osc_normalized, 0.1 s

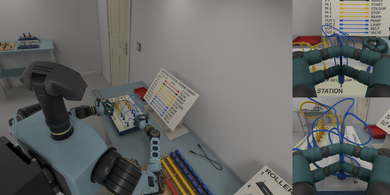R 594 25 101, 50 87 -6, 87 -50 0, 0, tips 19 -5 109, 19 5 109, -19 7 110, -19 -7 109. L 508 170 179, 86 -50 -7, -50 -87 0, 0, tips 19 5 109, 19 -6 109, -19 -6 108, -19 6 108. Base. Camera -127 -382 862, 73 37 -58, 50 -86 9

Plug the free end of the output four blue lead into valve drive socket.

[-0.002, 0.000, 0.010, 0.000, 0.000, 0.000, 1.00, 0.000, 0.000, 0.000, 0.000, 0.000, 0.000, 0.000, 0.000, 0.000, 0.000, 0.000, 0.000, 0.000, 0.000, 0.000, 0.000, 0.000, 0.000, 1.00, 0.000, 0.000, 0.000, 0.000, 0.000, 0.000, 0.000, 0.000, 0.000, 0.000, 0.000, 0.000, 0.000, 0.000, 0.000]
